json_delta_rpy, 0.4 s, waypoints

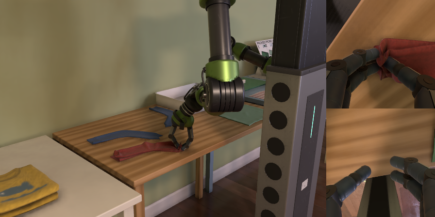R 309 -96 161, 0 0 -100, -13 -99 0, 27, tips 0 -23 145, 12 22 146, -12 21 146. L 264 173 18, 5 3 -100, 81 59 6, 4, tips 0 12 145, 12 -10 147, -12 -8 147. Base. Camera -612 1091 589, 69 -65 -31, -69 -73 -1

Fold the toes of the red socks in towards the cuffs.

{"right": {"position": {"x": 0.0, "y": -0.1, "z": -0.1}, "thumb": {"thumb_x": 0.0, "thumb_y": -0.2, "thumb_z": 0.2}, "index": {"index_x": 0.0, "index_y": 0.4, "index_z": 0.2}, "middle": {"middle_x": 0.0, "middle_y": -0.1, "middle_z": -0.1}}, "left": {"position": {"x": 3.1, "y": 5.0, "z": 3.7}, "rotation": {"roll": -0.2, "pitch": 0.5, "yaw": 1.5}, "grip": 0.00, "thumb": {"thumb_x": 0.0, "thumb_y": 2.0, "thumb_z": 0.1}, "index": {"index_x": 0.0, "index_y": 8.3, "index_z": 0.1}, "middle": {"middle_x": 0.0, "middle_y": 8.3, "middle_z": 0.2}}, "base": {"forward": -0.2, "left": -0.1, "turn_left": 0.0}}
